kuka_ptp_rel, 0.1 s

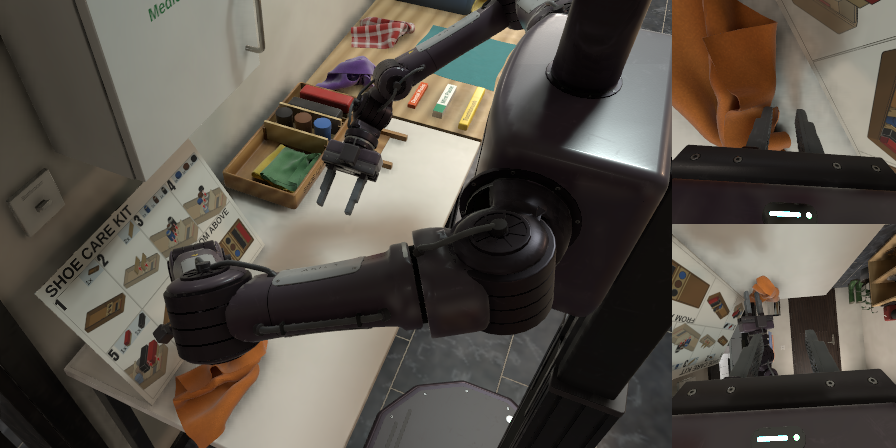R joints 55 68 -91 103 -27 34 35, 409 -125 946, 0 88 -47, -100 0 0, 49. L joints 77 27 -122 73 -45 -3 10, 519 175 785, 8 -5 -100, 78 -62 9, 27. Torso joints 822. Base. Camera 80 614 1781, 27 -61 -74, -91 -41 0

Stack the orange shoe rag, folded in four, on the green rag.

L: PTP_REL {A1 -0.28, A2 -0.13, A3 -0.07, A4 -0.47, A5 0.24, A6 0.11, A7 -0.21}
L: GRIP(26.1)
